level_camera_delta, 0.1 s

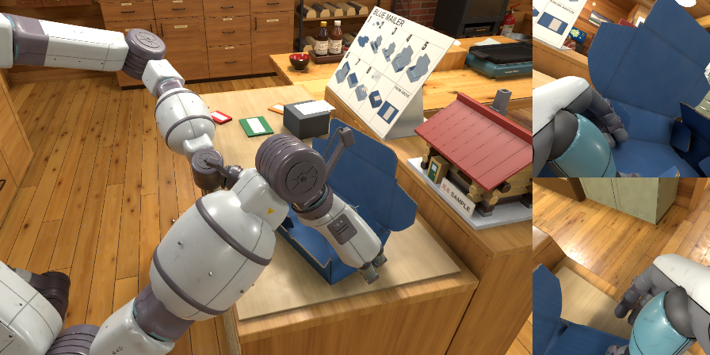R 161 507 512, 22 77 60, 55 41 -73, 38, tips 21 32 152, 30 90 154, 6 90 154. L 71 579 690, 56 43 -71, -83 25 -50, 44, tips 27 -22 153, 30 -86 154, 7 -87 153. Base. Camera 1388, 0 57 82, 100 1 0

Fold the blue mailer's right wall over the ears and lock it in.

R503494498500500500503t500496501i500500500 L501508500500500501505t494504500i500499500m499499501 B500500500
